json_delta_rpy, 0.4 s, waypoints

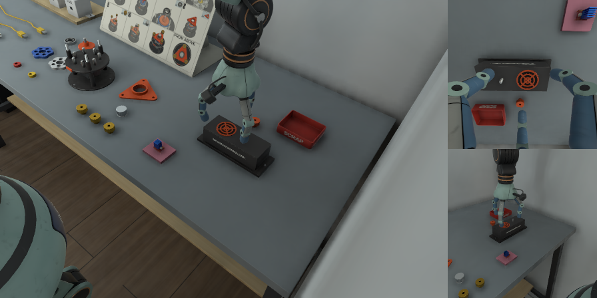R 493 -103 86, 2 0 -100, 39 92 1, 104, tips 0 -60 147, 52 30 147, -52 30 147. Base. Camera 65 -444 565, 53 44 -73, 69 -72 7

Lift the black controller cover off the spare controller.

{"arm": {"position": {"x": -16.3, "y": -1.5, "z": -38.1}, "rotation": {"roll": 0.0, "pitch": 0.4, "yaw": 0.0}, "thumb": {"thumb_x": 0.0, "thumb_y": 0.0, "thumb_z": -0.4}, "index": {"index_x": 0.5, "index_y": 0.0, "index_z": -0.2}, "middle": {"middle_x": 0.6, "middle_y": -0.1, "middle_z": -0.5}}, "base": {"forward": -0.1, "left": 0.1, "turn_left": 0.0}}
